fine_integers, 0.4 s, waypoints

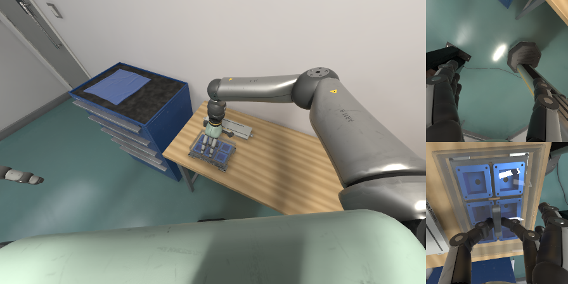R 543 -34 100, -8 7 -99, -86 49 10, 7, tips 0 -13 144, 23 77 145, 0 12 146, -23 78 145. L 265 474 405, 0 0 -100, 0 -100 0, 126, tips 0 76 145, 23 -74 147, 0 -74 147, -23 -74 147. Base. Camera 125 -2 722, 56 -4 -83, -7 -100 0
54294,-3387,9998,15595,-26853,-1491,664,0,-1282,14387,2303,7725,14511,0,1152,14627,-2303,7845,14510,26532,47405,40513,31400,-18,-16,12610,0,7574,14486,2303,-7408,14653,0,-7408,14653,-2303,-7408,14653,0,0,0

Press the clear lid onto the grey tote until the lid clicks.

54366,-3310,8491,15628,-26700,-1613,0,0,1721,12520,2303,7811,14518,0,-3367,11225,-2303,7822,14522,26625,47360,40643,31394,-1,-33,12610,0,7576,14485,2303,-7410,14652,0,-7410,14652,-2303,-7410,14652,-4,-16,-5
